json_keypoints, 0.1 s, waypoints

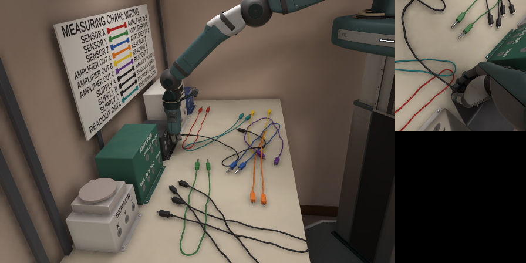R 570 -387 48, -21 -58 -79, 42 68 -61, 8, tips 15 36 124, 25 58 125, 8 60 125. Base. Camera 843 630 567, -30 -85 -44, -92 37 -9
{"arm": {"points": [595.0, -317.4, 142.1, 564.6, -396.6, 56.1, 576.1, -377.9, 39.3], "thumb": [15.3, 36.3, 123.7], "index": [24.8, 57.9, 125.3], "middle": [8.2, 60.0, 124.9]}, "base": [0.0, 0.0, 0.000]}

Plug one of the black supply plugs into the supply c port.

{"arm": {"points": [602.1, -321.8, 141.7, 574.4, -399.4, 53.9, 582.6, -385.9, 41.6], "thumb": [19.3, 69.7, 106.5], "index": [19.8, 39.1, 117.3], "middle": [5.6, 42.8, 116.4]}, "base": [0.1, 0.0, 0.000]}
